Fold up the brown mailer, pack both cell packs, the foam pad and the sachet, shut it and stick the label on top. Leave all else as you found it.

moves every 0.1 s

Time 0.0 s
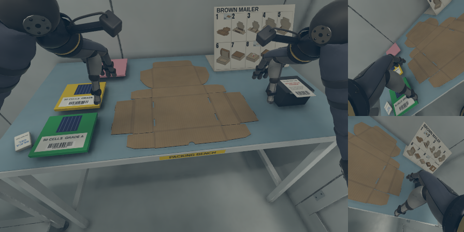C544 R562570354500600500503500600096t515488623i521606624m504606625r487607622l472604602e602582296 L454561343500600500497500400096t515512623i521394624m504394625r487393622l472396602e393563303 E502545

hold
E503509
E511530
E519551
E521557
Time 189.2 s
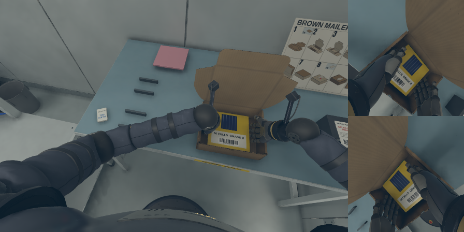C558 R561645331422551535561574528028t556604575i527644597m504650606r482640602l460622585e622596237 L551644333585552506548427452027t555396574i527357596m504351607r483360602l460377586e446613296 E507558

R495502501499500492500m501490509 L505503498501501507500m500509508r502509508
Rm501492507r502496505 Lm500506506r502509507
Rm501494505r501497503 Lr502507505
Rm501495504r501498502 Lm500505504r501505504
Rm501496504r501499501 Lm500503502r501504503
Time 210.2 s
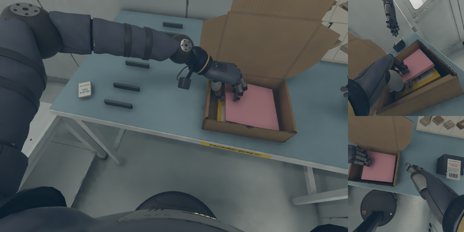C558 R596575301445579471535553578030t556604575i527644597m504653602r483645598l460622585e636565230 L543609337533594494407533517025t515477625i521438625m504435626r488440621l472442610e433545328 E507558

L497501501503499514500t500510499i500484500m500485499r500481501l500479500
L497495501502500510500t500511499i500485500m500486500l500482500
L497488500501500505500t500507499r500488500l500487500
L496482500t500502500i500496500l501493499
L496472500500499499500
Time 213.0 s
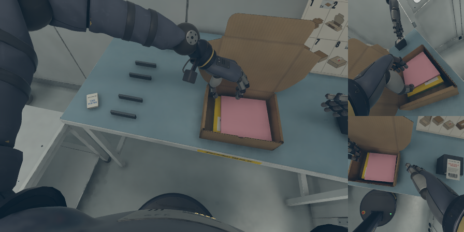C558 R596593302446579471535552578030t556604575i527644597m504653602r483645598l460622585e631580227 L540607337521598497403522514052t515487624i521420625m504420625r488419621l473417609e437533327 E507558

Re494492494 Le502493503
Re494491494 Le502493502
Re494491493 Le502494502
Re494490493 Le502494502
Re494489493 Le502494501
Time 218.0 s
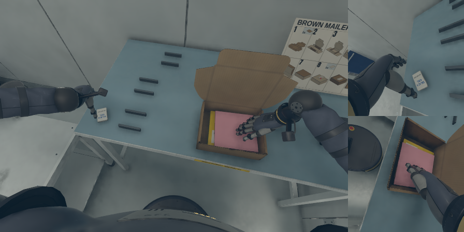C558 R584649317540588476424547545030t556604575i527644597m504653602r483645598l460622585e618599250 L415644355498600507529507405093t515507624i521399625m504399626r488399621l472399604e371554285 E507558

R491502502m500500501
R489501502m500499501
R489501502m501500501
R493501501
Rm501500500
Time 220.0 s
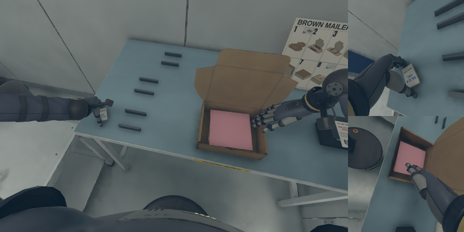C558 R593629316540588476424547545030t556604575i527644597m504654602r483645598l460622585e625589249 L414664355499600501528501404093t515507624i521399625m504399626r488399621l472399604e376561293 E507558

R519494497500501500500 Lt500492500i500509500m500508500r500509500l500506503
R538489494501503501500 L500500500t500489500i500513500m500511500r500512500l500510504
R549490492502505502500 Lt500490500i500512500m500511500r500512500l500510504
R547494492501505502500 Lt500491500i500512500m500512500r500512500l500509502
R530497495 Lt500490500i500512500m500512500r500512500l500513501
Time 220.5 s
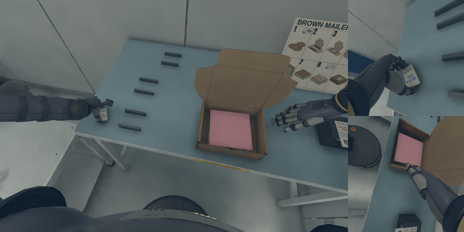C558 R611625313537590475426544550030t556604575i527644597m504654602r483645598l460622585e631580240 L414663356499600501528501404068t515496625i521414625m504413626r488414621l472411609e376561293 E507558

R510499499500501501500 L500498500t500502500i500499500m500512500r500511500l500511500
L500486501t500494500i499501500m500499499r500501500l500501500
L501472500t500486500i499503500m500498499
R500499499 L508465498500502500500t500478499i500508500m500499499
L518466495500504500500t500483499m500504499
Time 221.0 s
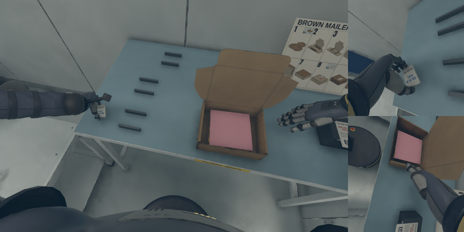C558 R614625313536590475426544551030t556604575i527644597m504654602r483645598l460622585e632579239 L416654355499600501527501404063t515492625i521414626m504414625r488419621l472417609e374557289 E507558

L531470494501506500500i500512499m500508499r500502500l500502500e500489502
L541473493501508500500t501485499i499513499m500509499l500503500e505492509
L547476492502509500500i499513499r500503500l500503500e509496514
L548480491502509500500t501484499e513496519
L549484490501508500500e517499523
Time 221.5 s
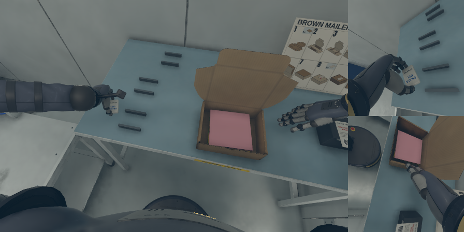C558 R613625313536590475426544551030t556604575i527644597m504654602r483645598l460622585e632579239 L437640351499600504514504401060t515491625i521417625m504416625r488422622l472420609e376553294 E507558

L550488490500507500500e522501527
L551494490500506500500e527504530
L552497491500506500500e531506531
L553500490499506500500e535508531
L553500490499506500500e539507530
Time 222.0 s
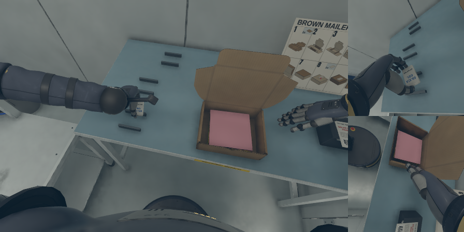C558 R613625313536590475426544551030t556604575i527644597m504654602r483645598l460622585e632578239 L464637346499600504502504400059t515491625i521417625m504417625r488422622l472420609e391555310 E507558

Re499503500 L553499490500507500500e541507527
L553499490500507500500e544507525
L553500491500506500500e545509522
L553499492500506499500e546509518
L553500490500506499500e547506516
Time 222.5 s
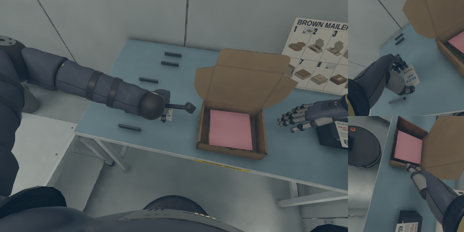C558 R613625313536590475426544551030t556604575i527644597m504654602r483645598l460622585e631579239 L492636341500600504490504401059t515491625i521417625m504417625r488422622l472420609e414560323 E507558

L553499489500507500500
L553498490500507500500
L553498491500506500500e547507506
R500500500 L553500490500506500500e549506503
L553501490500506500500e548506500
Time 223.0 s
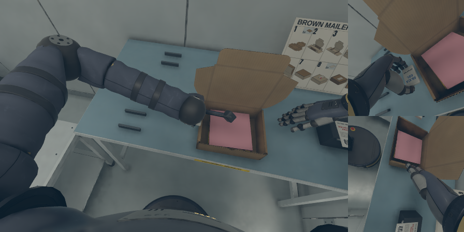C558 R613624313536590475426544551030t556604575i527644597m504654602r483645598l460622585e631579239 L518636337500600503480503402059t515491625i521417625m504417625r488422622l472420609e440563327 E507558

L551505491500505499500e546507497
L550509492499504499500
L549515494498502500500e543523488
L545518495e539535482
L528513497499500500500e522526486
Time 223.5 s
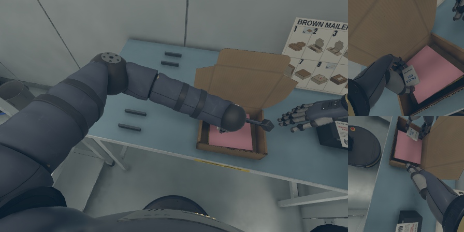C558 R613625313536590475426544551030t556604575i527644597m504654602r483645598l460622585e631579239 L547642332500600501473501404059t515491625i521417625m504417625r488422622l472420609e463572322 E507558

Le507511494
hold
hold
hold
hold
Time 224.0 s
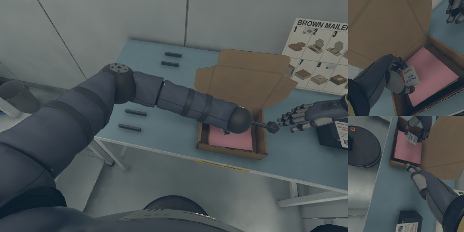C558 R614625313536590475426544551030t556604575i527644597m504654602r483645598l460622585e631579239 L550643332500600500473500404059t515491625i521417625m504417625r488422622l472420609e465575321 E507558

L501507500e499509497
L500515500e498522492
L499519500e497526490
L499518500e497524489
L499518500e497523489
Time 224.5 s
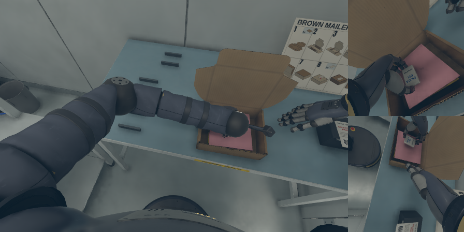C558 R614625313536590475426544551030t556604575i527644597m504654602r483645598l460622585e631579239 L550650332500600500473500404059t515491625i521417625m504417625r488422622l472420609e464585317 E507558

L500517500e498522489
L500511500e499514492
hold
hold
hold
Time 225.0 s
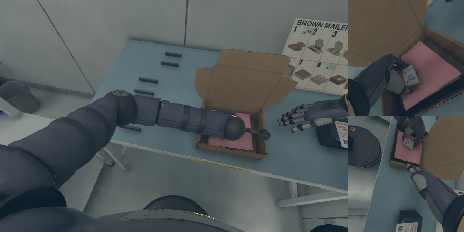C558 R614625313536590475426544551030t556604575i527644597m504654602r483645598l460622585e631579239 L550655333500600501473501404059t515491625i521417625m504417625r488422622l472420609e463591314 E507558

L499500499t501488500i500507500m500504500
L499498499t500496500i500503500m500501500e499506497
L500490500t500501500i500499500m500499500r500499500l500499500e497508496
L499479500t500502500i500498500m500498500r500497500l500497500e497507497
L499465500t500502500i500497500m500497500r500496500l500496500e496501501
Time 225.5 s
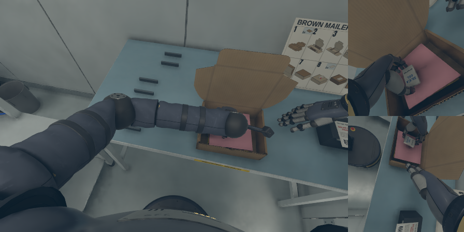C558 R613625313536590475426544551030t556604575i527644597m504654602r483645598l460622585e631579239 L549648332500600501473501404065t515495625i521415625m504414625r488421622l472418609e462593313 E507558

L496456499t500503500i500496500m500496500r500495500l500496500
L486460495499505501500t500510500i500489500m500490500r500484500l501488498
L473470490497510502500t500508500i500491500
L461481486496514503500t500504500
L455487483496517503500l500496498e451490509
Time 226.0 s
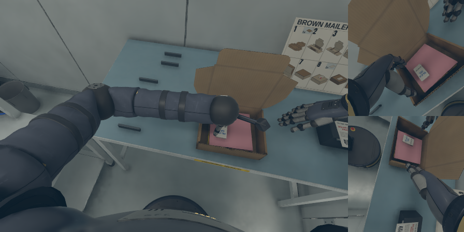C558 R613625313536590475426543551030t556604575i527644597m504654602r483645598l460622585e631579239 L539632329498600498462497408084t515503625i521404626m504404625r488405622l473406607e450589318 E507558

L452490482495518503500e448488507
L452490482495518503500l499498499e447487503
L452491481495518504500
L451491481495518504500
L451491481495517503500
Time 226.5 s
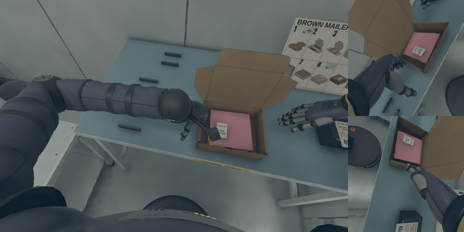C558 R613625313536590475426544551030t556604575i527644597m504654602r483645598l460622585e631579239 L511626318490599492432487428083t515503625i521404626m504404625r488404622l473406607e422582318 E507558

L455492482495516503500
L472495488496511502500
L490498495
hold
hold
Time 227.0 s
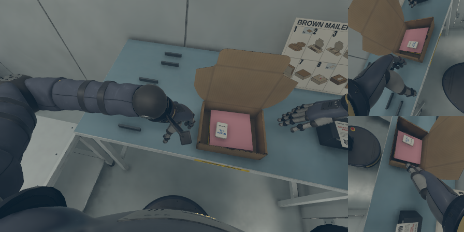C558 R613625313536590475426544551030t556604575i527644597m504654602r483645598l460622585e631579239 L501624314487599490424483437083t515503625i521404626m504404625r488404622l473406607e409578315 E507558

hold
hold
L499501499
hold
hold
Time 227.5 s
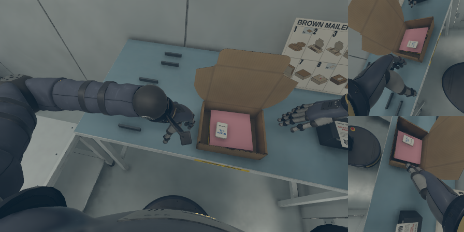C558 R613625313536590475426544551030t556604575i527644597m504654602r483645598l460622585e631579239 L501625313486599489424483437083t515503625i521404626m504404625r488404622l473406607e409578315 E507558

hold
L499500500
hold
Lt505497500i500497499m500499500
Lt532478500i501487496m500491500r500496500l499497499
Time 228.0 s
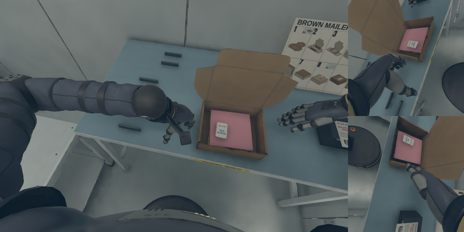C558 R614625313536590475426544551030t556604575i527644597m504654602r483645598l460622585e631579239 L501625313487599489424483437083t519500625i521402625m504403625r488404622l473405607e409578315 E507558

Lt554451487i504468485m500474497r498484497l497493497
Lt550428468i505460476m500461490r496466488l494486492
Lt515421454i504473481m501456479r496461480l490477482
Lt485440462i502487489m501471481r497475485l491479482
Li501493493r499490492
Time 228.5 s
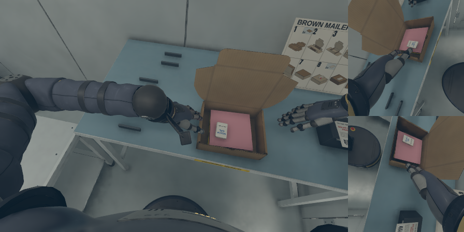C558 R613625313536590475426544551030t556604575i527644597m504654602r483645598l460622585e631579239 L501625313486598489424483437033t564403578i526360601m504350606r483361603l462381590e409578315 E507558

Lt489490494m500497495r499494493
Lt494497500l499497496
R490498493
R474493480
R462489470 Lt500499499
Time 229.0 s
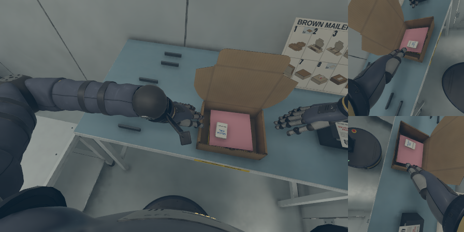C558 R606623308536590475426544551030t556604575i527644597m504654602r483645598l460622585e632578236 L501625313486598489424483437028t555397576i526356597m504350606r482356597l460377586e409578314 E507558

R458488467 Lt501500499
R467491475 Lt501500499
R484496488
Lt499499499
hold
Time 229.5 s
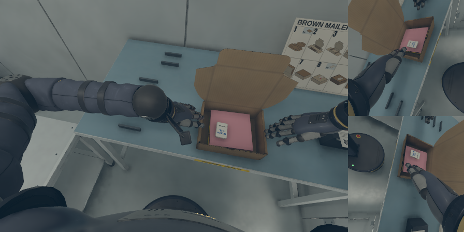C558 R596620299536590475426544551030t556604575i527644597m504654602r483645598l460622585e634573232 L501625313486598489424483437028t556396574i526356597m504350606r482356597l460377586e409578315 E507558

hold
B500500502
R499499500 B500500507
B500500516
B500500526
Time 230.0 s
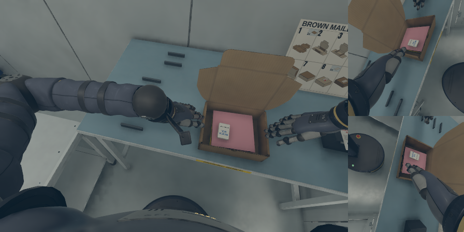C558 R596620300536590475426543551030t556604575i527644597m504654602r483645598l460622585e634573231 L501625313486598489424483437027t556396574i526356597m504350606r482356597l460377586e409578316 E507558

B500500534
B500500542
R499500500 L499500500 B500500549
R499500501 L499500500 B500500556
B500500562
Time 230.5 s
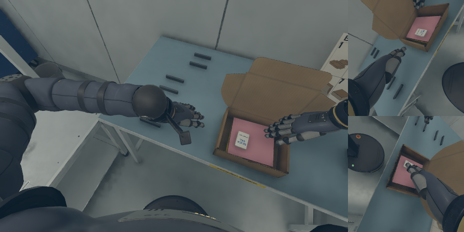C558 R595620300536590475426543551030t556604575i527644597m504654602r483645598l460622585e634574229 L501625314486598489424483437027t556396574i526356597m504350606r482356597l460377586e411578317 E507558

L499500500 B500500568
B500500573
B500500578
B500500581
B500500583
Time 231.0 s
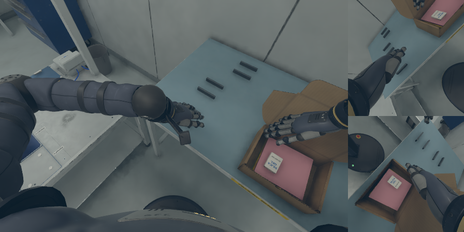C558 R595620300536590475426544551030t556604575i527644597m504654602r483645598l460622585e634574228 L501625313486598489424483437027t556396574i526356597m504350606r482356597l460377586e411578317 E507558

R499500500 B500500584
B500500585
B500500584
B500500583
B500500581
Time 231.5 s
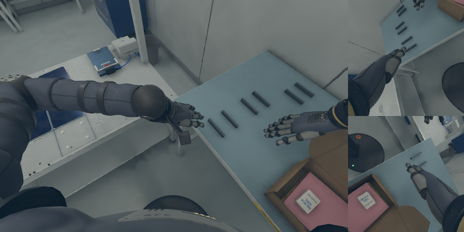C558 R595620300536590475426544551030t556604575i527644597m504654602r483645598l460622585e634574229 L501625313487599489424483437027t556396574i526356597m504350606r482356597l460377586e411578317 E507558

B500500578
B500500574
B500500569
B500500563
B500500557
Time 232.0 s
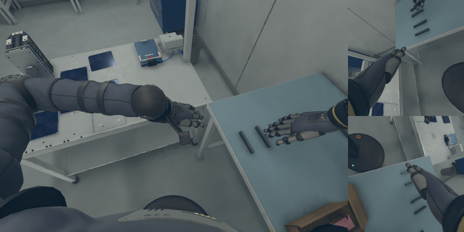C558 R595620300536590475426544551030t556604575i527644597m504654602r483645598l460622585e634574230 L501625313487599489424483437027t556396574i526356597m504350606r482356597l460377586e411578316 E507558

R501499499 B500500550
B500500543
B500500534
B500500526
B500500518
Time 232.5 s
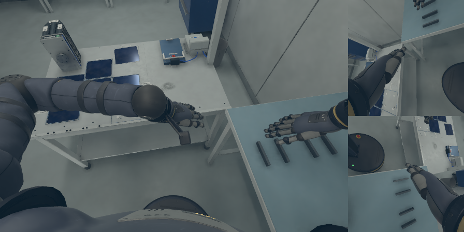C558 R596620300536590475426544551030t556604575i527644597m504654602r483645598l460622585e634574232 L501625313487599489424483437027t556396574i526356597m504350606r482356597l460377586e409578315 E507558

R501501499 L501499500 B500500510
B495500503
L501500500 B483500499
R500499498 B467500499
B454500499
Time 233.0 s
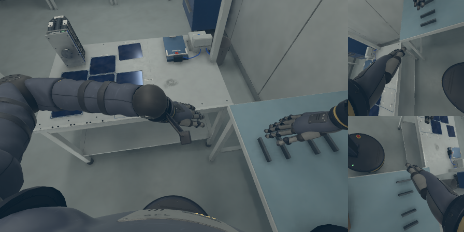C558 R596620299536590474426544550030t556604575i527644597m504654602r483645598l460622585e634573233 L501625313486598489424482437027t555396574i526356597m504350606r482356597l460377586e409578315 E507558

B447500499
R499498496 B447500499
B453500499
B465500500
B482500500
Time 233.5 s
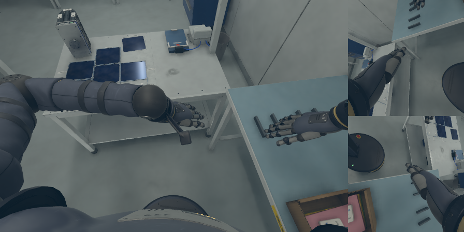C557 R596620300536590475426543551030t556604575i527644597m504654602r483645598l460622585e634573234 L501625314487599490424483437027t555396574i526356597m504350606r482356597l460377586e409579316 E507558

B495500498
B501500492
B501500483
B501500474
R501499496 B500500467
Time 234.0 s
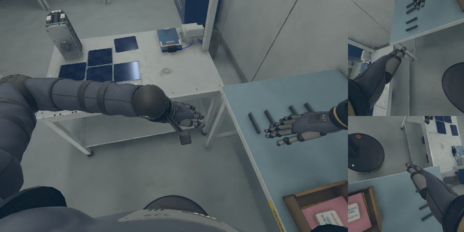C558 R596620299536590475426544551030t556604575i527644597m504654602r483645598l460622585e634573234 L501625314487599489424483437027t555396574i526356597m504350606r482356597l460377586e408578313 E507558

L501499498 B500500460
L501500500 B500500453
B500500446
B500500440
B500500434
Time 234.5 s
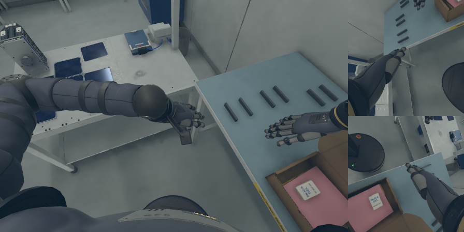C558 R596620299536590475426544551030t556604575i527644597m504654602r483645598l460622585e634573235 L501625313487598489424483437027t555396574i526356597m504350606r482356597l460377586e407578312 E507558

R501500498 B500500429
B500500425
B500500422
L500500500 B500500419
B500500416
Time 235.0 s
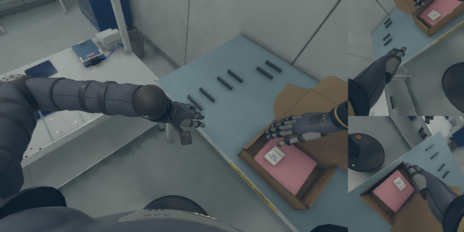C558 R596620299536590475426544551030t556604575i527644597m504654602r483645598l460622585e634572236 L501625313486598489424483437027t555396574i526356597m504350606r482356597l460377586e406578312 E507558

B500500415
B500500414
B500500415
B500500416
B500500418
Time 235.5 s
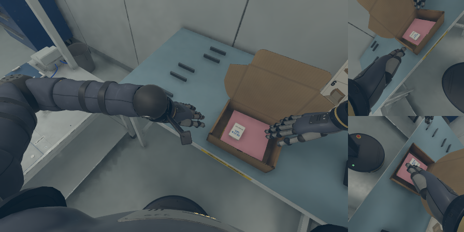C558 R596620299536590475426544551030t556604575i527644597m504654602r483645598l460622585e634572232 L501625313486598489424483437027t555396574i526356597m504350606r482356597l460377586e409578315 E507558

B500500420
B500500423
B500500427
B500500433
B500500438
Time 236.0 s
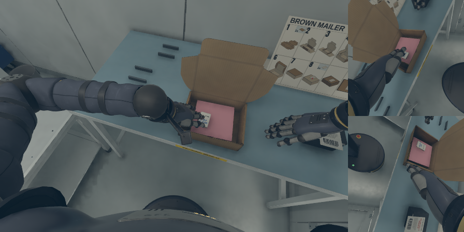C558 R596620299536590475425543551030t556604575i527644597m504654602r483645598l460622585e634572235 L501625314486598489424483437027t555396574i526356597m504350606r482356597l460377586e407578313 E507558

B500500444
B500500450
B500500458
R499499501 B500500465
B500500472
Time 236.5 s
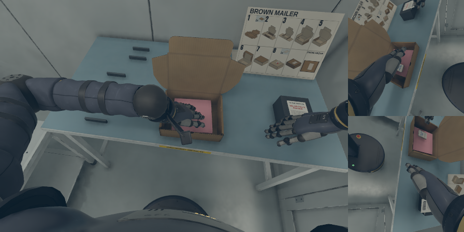C558 R596620299536590475425543551030t556604575i527644597m504654602r483645598l460622585e634572233 L501625314486598489424483437027t555396574i526356597m504350606r482356597l460377586e408578314 E507558

L499500500 B500500480
R499500500 B500500488
L499500500
hold
L499500500
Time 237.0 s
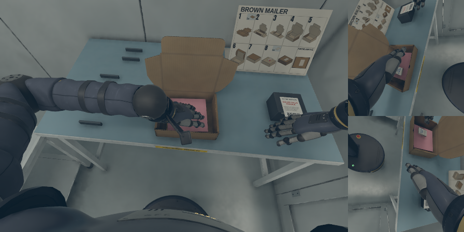C558 R596620299536590475426544551030t556604575i527644597m504654602r483645598l460622585e634573232 L501625314486598489424483437027t555396574i526356597m504350606r482356597l460377586e409578315 E507558

hold
R500500500
hold
hold
Le500505498
Le501518492
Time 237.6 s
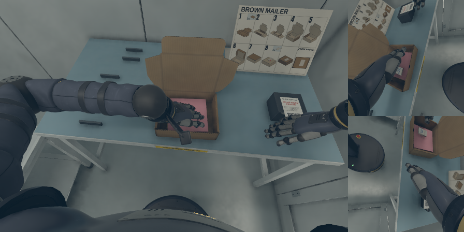C558 R596620299536590475426544551030t556604575i527644597m504654602r483645598l460622585e634573232 L501625314486599489424483437027t555396574i526356597m504350606r482356597l460377586e409579314 E507558

Le503531485
Le506537481
Le508537479
Le511536478
Le513535477
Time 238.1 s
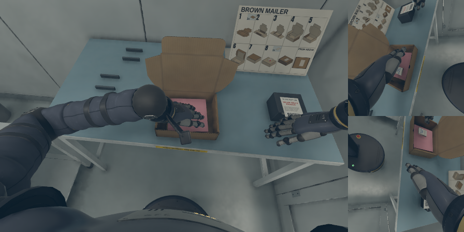C558 R596620299536590475426544551030t556604575i527644597m504654602r483645598l460622585e634573232 L501625314487599489424483437027t555396574i526356597m504350606r482356597l460377586e412597305 E507558

Le516534476
Le518533475
Le520531473
Le522528473
Le516518481
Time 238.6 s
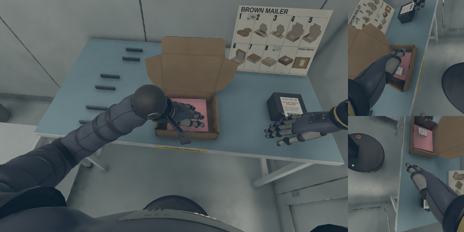C558 R596620299536590475426544551030t556604575i527644597m504654602r483645598l460622585e634573232 L501625313487599489424483437027t555396574i526356597m504350606r482356597l460377586e422614291 E507558

hold
hold
hold
R499500513502499503500 L479501507502502498500
R499501527503499507500 L459502514503504495500
